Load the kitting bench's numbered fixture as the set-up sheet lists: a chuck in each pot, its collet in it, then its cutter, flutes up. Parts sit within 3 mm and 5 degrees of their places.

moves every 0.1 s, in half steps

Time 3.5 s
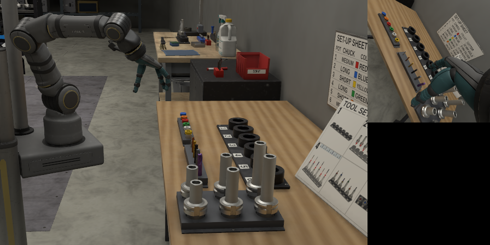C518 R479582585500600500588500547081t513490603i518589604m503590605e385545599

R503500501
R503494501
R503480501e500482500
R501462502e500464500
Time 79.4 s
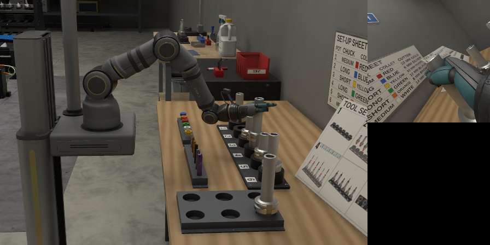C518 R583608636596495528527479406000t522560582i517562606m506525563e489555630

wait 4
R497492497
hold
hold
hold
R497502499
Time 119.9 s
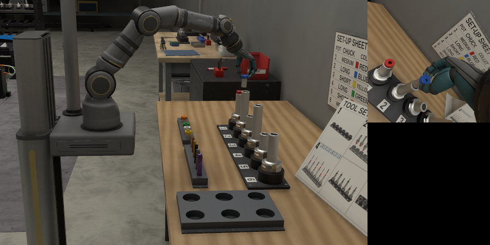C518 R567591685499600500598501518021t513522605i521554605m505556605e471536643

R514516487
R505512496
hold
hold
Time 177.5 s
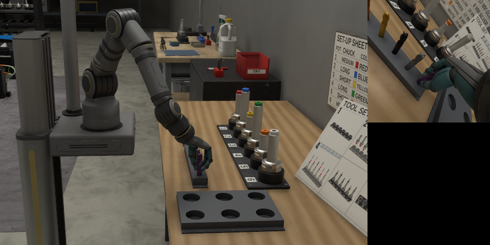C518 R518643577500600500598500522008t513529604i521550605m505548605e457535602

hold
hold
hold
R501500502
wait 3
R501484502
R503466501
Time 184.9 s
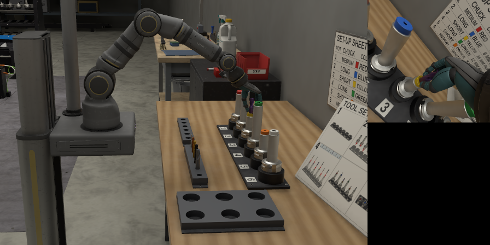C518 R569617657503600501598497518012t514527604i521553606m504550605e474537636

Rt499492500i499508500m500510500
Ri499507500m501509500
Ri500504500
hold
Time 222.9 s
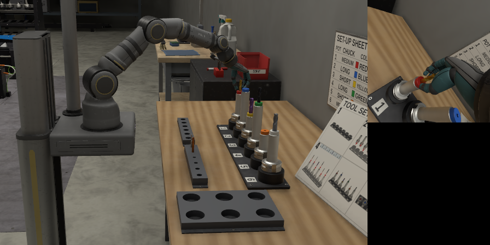C518 R565607710504600501595496532021t513523604i521556606m505556605e476545655

R499444498
R499440498
R496450491500498500500
R490468481500496500500
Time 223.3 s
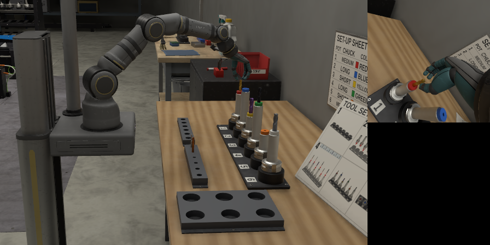C518 R565597710504600501595496532021t513523604i521556606m505556605e474543654

R476482458500494500500
R462492436500494500500
R448500414499492503500
R440508400499490503500
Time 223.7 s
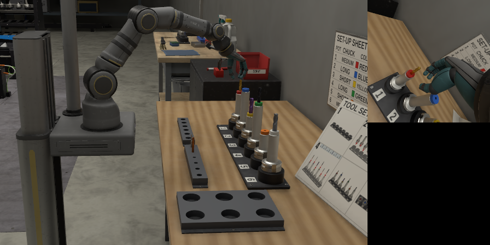C518 R559595699504600502593496536021t513523604i521556606m505556605e467534646

R437514392499490503500
R434520391499490503500
R435524393499490503500
R436526395499490503500
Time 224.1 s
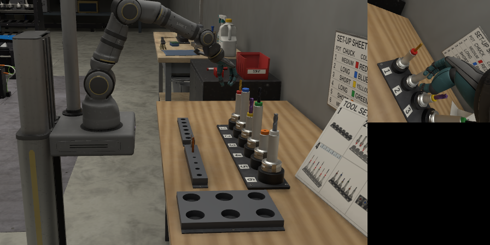C518 R548598681504600501591496542021t513523604i521556606m505556605e454526636

R437530394499492503500
R437532394499492503500
R438536396499490503500
R439540398499490503500
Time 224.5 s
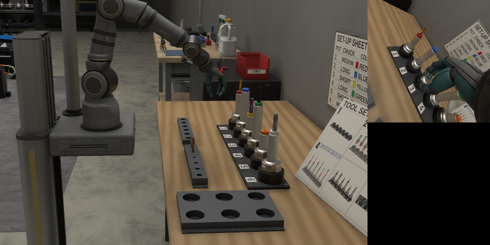C518 R534605659503600501588497548021t513523604i521556606m505556605e442523633

R440544400499490503500
R440548400499490503500
R441552401499490503500
R445560406499490503500
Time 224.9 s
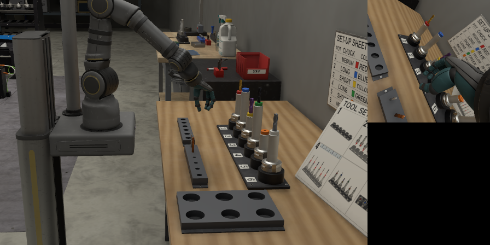C518 R522614640502600501585498553021t513523604i521556606m505556605e437522632

R453568420499490503500
R462572436499490503500
R476564458497492503500
R489552479496494502500
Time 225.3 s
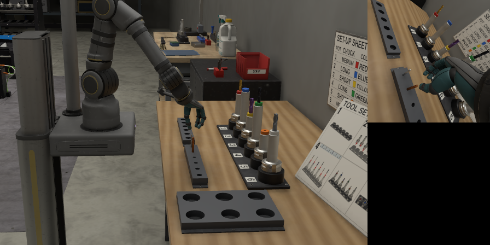C518 R514627627500600501581499558021t513523604i521556606m505556605e444523627

R497530493
hold
R500502500500500500500
hold
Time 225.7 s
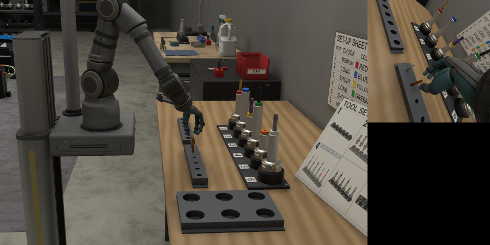C518 R514631626500600500581500559021t513523604i521556606m505556605e447524625

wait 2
R502498499
R502500499
R502512499
R502528499
R502542499
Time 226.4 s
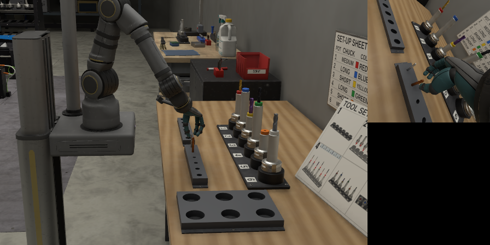C518 R514633626500600500580500559021t513523604i521556606m505556605e449525624

R502546499
R502544499e533516471
R502536499
R500522500
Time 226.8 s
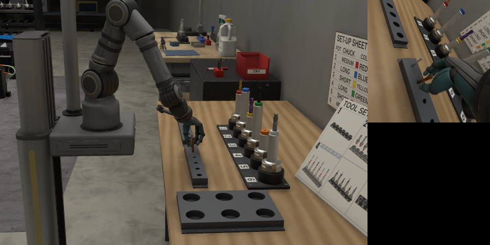C518 R514641626500600500581500559021t513523604i521556606m505556605e455528619

hold
hold
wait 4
R503500501
hold
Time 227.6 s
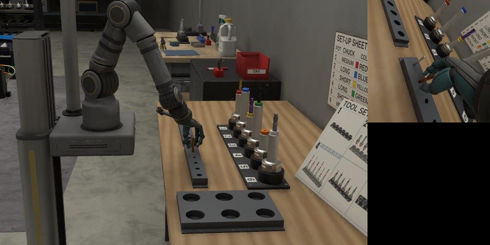C518 R514642626500600500581500559021t513523604i521556606m505556605e456528619

hold
R500500500
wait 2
Rt500505500i499494500m500495500
hold
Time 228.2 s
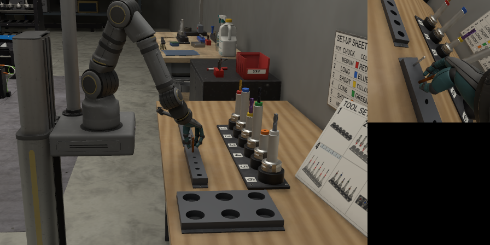C518 R514642627500600500581500559017t513525605i520553606m505554606e456528619

Rt500505500i500494500m500494500
Rt500505500i500494500m500494500
Rt500504500i500494500m500494500
Rt500504500i500493500m500494500
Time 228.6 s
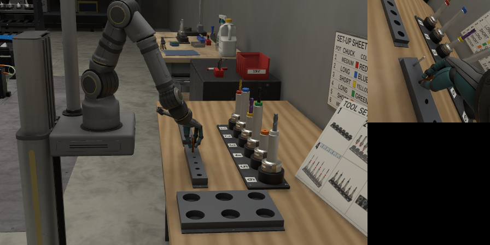C518 R514642627500600500581500559004t513530605i520546606m505547606e456528619

Rt500505500i500494499m500494499
Rt500501500i500497499m500499499
Rt500504499i499498499m500499499
Rt501504498
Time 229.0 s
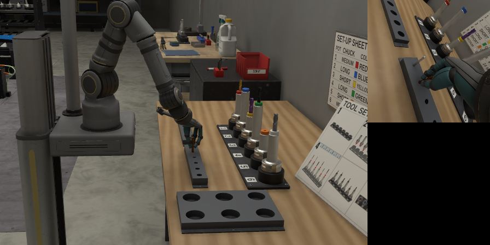C518 R514642627500600500581500559001t513531605i520543606m506546606e456528619

Rt501506498i499497499m500496499
hold
hold
hold
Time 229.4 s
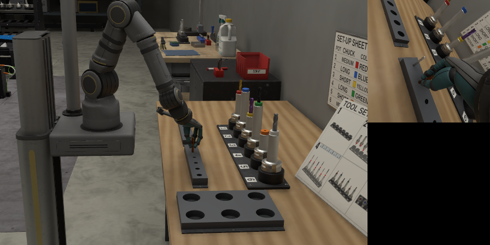C518 R514642627500600500581500559000t513532604i520543606m506545606e456528619

R500482500
R500466500
R500450500
R504442498500502500500
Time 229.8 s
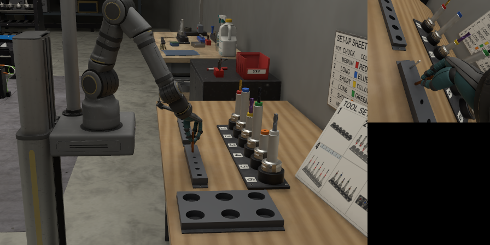C518 R514637627500600500581500559000t513531604i520543606m506545606e452526622

R518432492502506499500
R536426487502510499500
R560426479502512499500
R579428471500512500500
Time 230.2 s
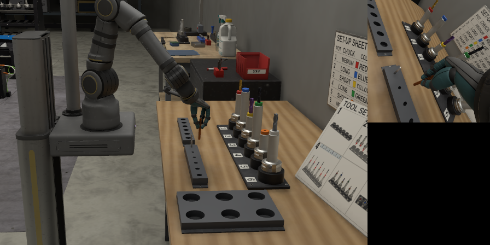C518 R522622624501600501584499554000t513531604i520543606m506545606e445524626

R594434466502514499500
R600438464501514497500
R604444462501514497500
R605450462501514497500
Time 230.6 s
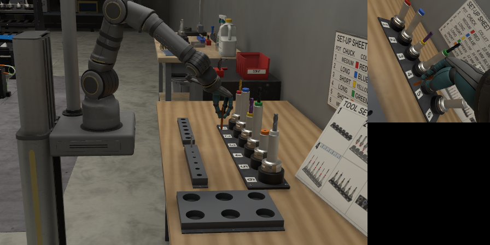C518 R538612618502600501588498547000t513531604i520543606m506545606e452526623

R608456463501514497500t500505499i500498500
R610462462501514497500
R609470460501512497500
R604478464501512497500
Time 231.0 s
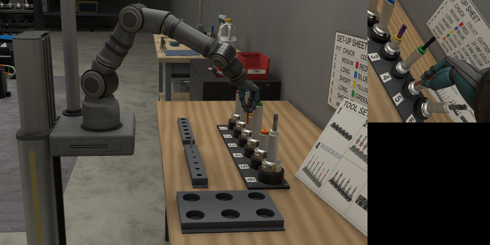C518 R562603610502600502592497539000t513532605i521543606m506545606e465532619

R589490469500512496500
R569500477500512496500
R540512487
R518518492499506498500
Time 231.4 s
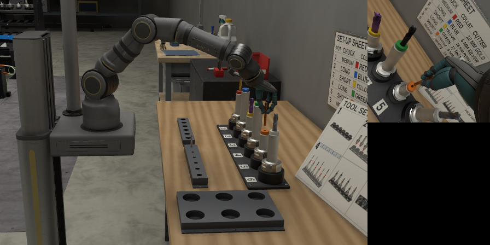C518 R573604606503600502594496533000t513532605i521543606m506545606e475540617

hold
hold
R500500500
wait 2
R498506501
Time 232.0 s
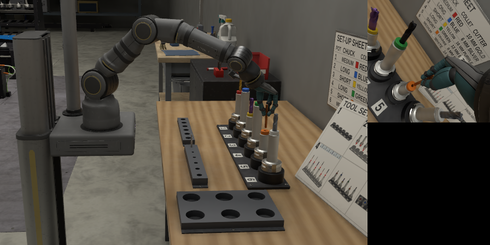C518 R574605605504600501595496532000t513532605i521543606m506545606e476541617

R498512501
R498514501
R500514500
R499512498
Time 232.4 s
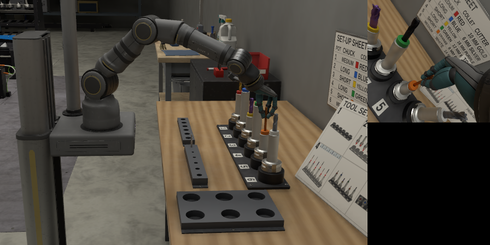C518 R573608606504600501595496532000t513532605i521543606m506545606e476541617

R499510498
hold
hold
hold
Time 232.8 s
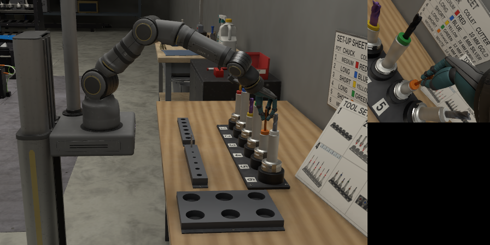C518 R573609605504600501595496532000t513532605i521543606m506545606e476541616

R503508501
R503518501
R503526501
R502528499
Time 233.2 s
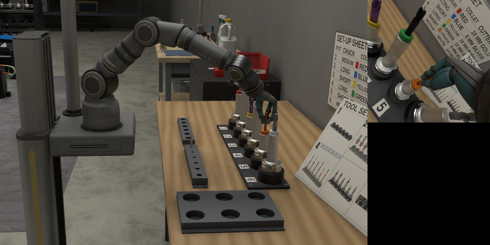C518 R574613606504600501595496532000t513532605i521543606m506545606e477542616

R499530498
R499528498
R500516500
hold
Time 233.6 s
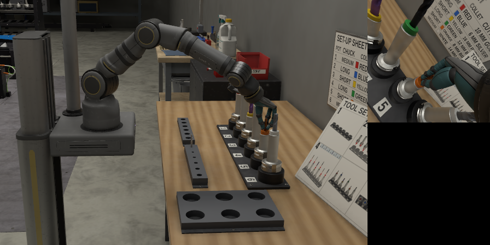C518 R574617605504600501595496532000t513532605i521543606m506545606e478544615

R500500500
hold
hold
Rt500502499i499499500m500498499
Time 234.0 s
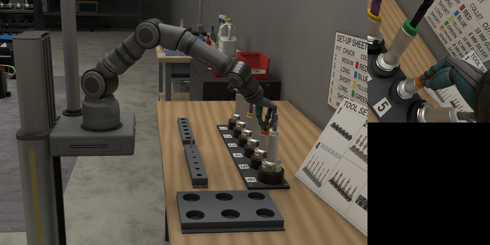C518 R574617605504600501595496532000t513532605i521543606m506545606e478544615

Rt500499500i500501500m500499500
Rm500501500
Rt500499500i500502500m500502500
Rt500498500i501506502m500503500
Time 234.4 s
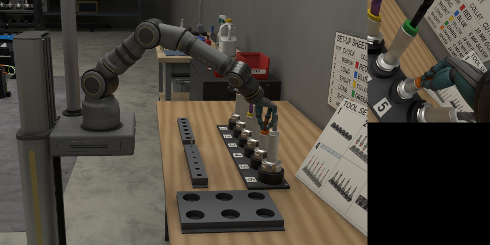C518 R574617606504600501595496532002t513529605i520543606m506546606e478544615

Rt500498500i501507502m500504500
R500500500t500492500i501513500m500510500
Rt500492500i500513499m500510500
Rt500495499m500507499
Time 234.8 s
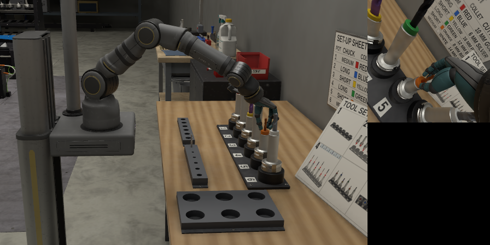C518 R574617606504600501595496532020t513523605i521555606m506556606e478544615

Ri499504499
hold
hold
R500490500i500499500
R500474500
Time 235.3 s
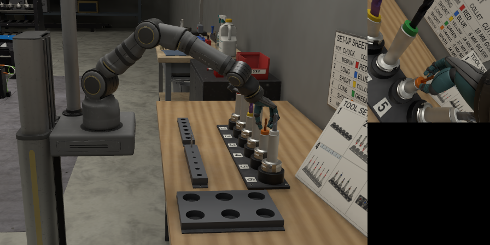C518 R574616606504600501595496532022t513522604i520557605m506557605e478544615

R500452500
R502436499
R499434498
R499442498
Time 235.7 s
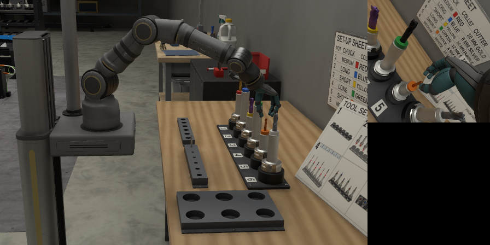C518 R574605606504600501595496532022t513522604i520556605m506557605e476541617

R500460500
hold
R500494500
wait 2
Rt500499501i500502501m499499500
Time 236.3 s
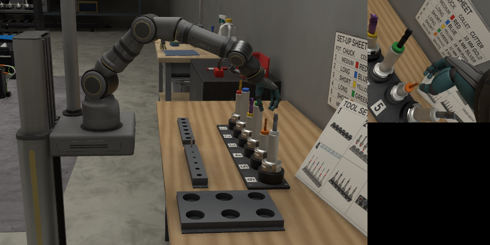C518 R574601606504600501595496532022t513522604i520557605m506557605e475540617

Rt500492502i499510502m499493497
Rt499481502i497521501m498484482
Rt500473499i496526498m500480466
Rt500476497i494522496m501488465
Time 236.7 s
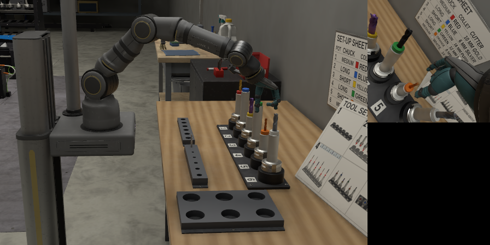C518 R574601606504600501595496532046t512500606i517580606m505537579e475540617

Rm501497477
Rm500500490
hold
Rt500498500
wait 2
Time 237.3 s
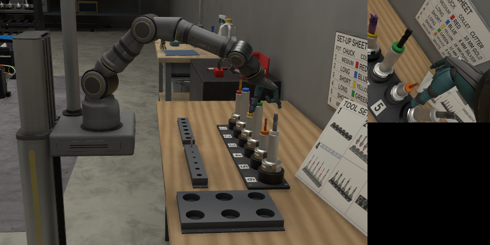C518 R574601606504600501595496532061t512489603i513589604m505536563e475540617

R490494507500494500500t500507501i499495501
R475490513500488500500t500511499i499487496
R451492527500484500500t500513494i500482488
R431500538501484502500t500513488i500486488
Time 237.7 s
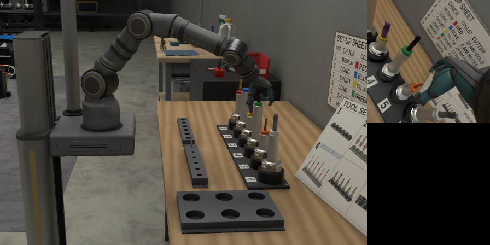C518 R567600609504600501592496539039t513502601i513571596m505536563e471537618

R415512549499482503500t501510488i501490491
R405520553499480503500t501511492i501490497
R402528555499480503500t501510496i501490499
R402534555499480503500t501510499i501495500
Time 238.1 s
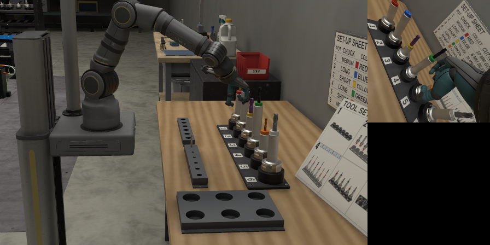C518 R550604619503600501587497550020t514515590i514560591m505536563e459529621

R404540554499480503500t501509500i501495501
R405544553500480504500t499498500i500499500m500500499
R409550552500480504500t499499499i500496498m500500498
R411554551500480504500t500499500i500498500m500501500
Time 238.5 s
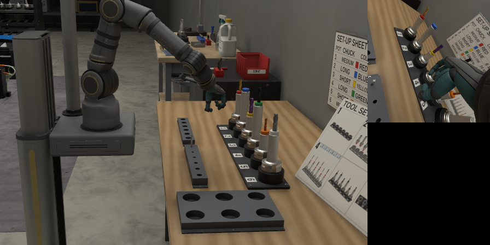C518 R531613629502600501580498561016t513518590i514556591m505536562e449525626

R415560549501480502500t501503500m500500501
R419568545501480502500t501504500i500500501m500500501
R433574537499480503500t500501500i500499500
R449576528499482503500t500503499i501496498m500500498
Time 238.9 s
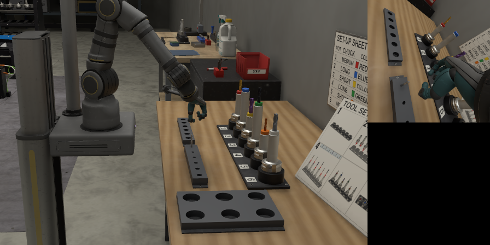C518 R517626638501600500571499570012t514521590i515555592m505536562e446524627

R469564520499484503500t499500500i500499500m500500499
R486548508501490502500t500502500i500501500m500500501
R496526502501494502500m500500501
hold
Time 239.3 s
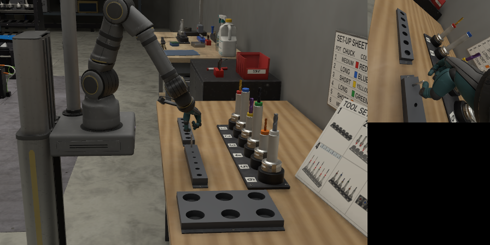C518 R514635639500600500566500575010t514523590i515555591m505536562e452526624

R502502499
hold
hold
R502510499
R500522500
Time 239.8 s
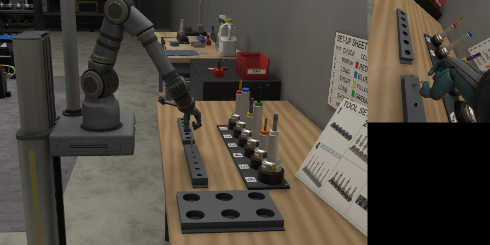C518 R514635639500600500566500575010t514524590i515555591m505536562e452526624

R502536499
R502540499
R501538497
R499528498
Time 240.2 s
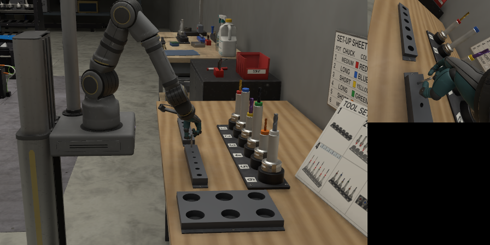C518 R514642639500600501566500575010t514524590i515555591m505536562e458529620

R499516498
R500506500
hold
hold
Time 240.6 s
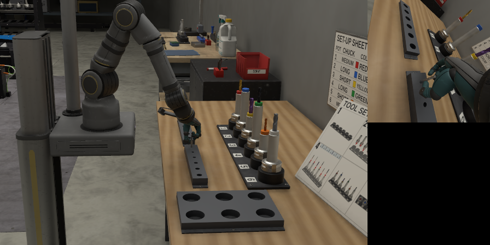C518 R514645639500600500566500575010t514524590i515555591m505536562e460530619

Rt500505500i500495500
R502500499
hold
Ri501495500
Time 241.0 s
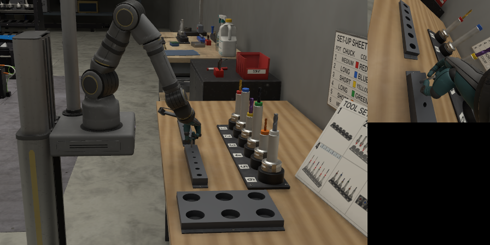C518 R514645639500600500566500575003t514528590i515551591m505536562e460530619

hold
Rt500501500i500495500
Rt500502500i500495500
Rt500503500i500495500
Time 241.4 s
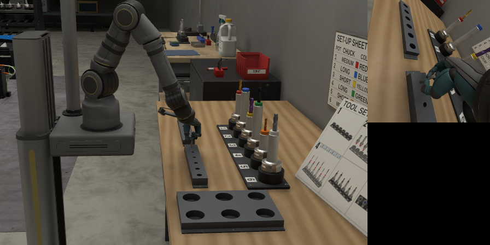C518 R514645639500600500566500575000t514529591i516546592m505536562e460530619

Rt500499500i500499500
Rt501501499i501499499m500500499
Rm500500498
Rt500504499i500497499m500500497
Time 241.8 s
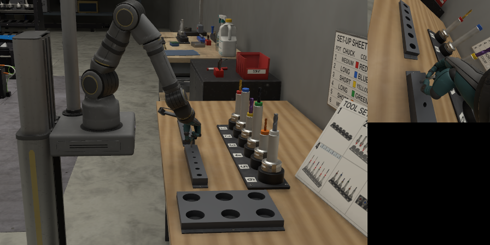C518 R514645639500600500566500575000t515529590i516545592m505536561e460530619

Rt500503499
Rm500500498
Rm500500498
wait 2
R500484500
